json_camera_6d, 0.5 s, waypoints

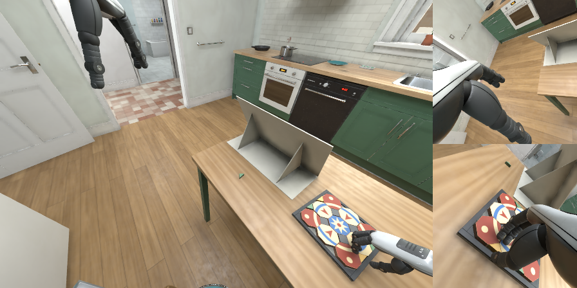R 422 316 405, 0 75 67, -48 -58 66, 24, tips 15 27 125, 24 66 125, 7 66 125. L -169 -134 261, 0 74 67, -19 66 -73, 96, tips 15 12 123, 21 -106 124, 4 -106 125. Base. Camera 542, 0 -75 -67
{"right": {"position": [0.422, 0.316, 0.405], "rotation": [-0.877, 0.320, -0.358, -0.481, -0.583, 0.655], "gripper": 0.024, "thumb": [0.015, 0.027, 0.125], "index": [0.024, 0.066, 0.125], "middle": [0.007, 0.066, 0.125]}, "left": {"position": [-0.169, -0.134, 0.261], "rotation": [0.982, 0.126, -0.139, -0.188, 0.655, -0.732], "gripper": 0.096, "thumb": [0.015, 0.012, 0.123], "index": [0.021, -0.106, 0.124], "middle": [0.004, -0.106, 0.125]}, "base": [0.000, 0.000, 0.000]}

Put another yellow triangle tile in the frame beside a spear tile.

{"right": {"position": [0.422, 0.304, 0.395], "rotation": [-0.884, 0.310, -0.349, -0.467, -0.589, 0.659], "gripper": 0.024, "thumb": [0.015, 0.028, 0.125], "index": [0.024, 0.066, 0.125], "middle": [0.007, 0.066, 0.125]}, "left": {"position": [-0.170, -0.134, 0.260], "rotation": [0.982, 0.125, -0.140, -0.188, 0.654, -0.733], "gripper": 0.096, "thumb": [0.015, 0.012, 0.123], "index": [0.021, -0.106, 0.124], "middle": [0.004, -0.106, 0.125]}, "base": [0.000, -0.001, 0.000]}
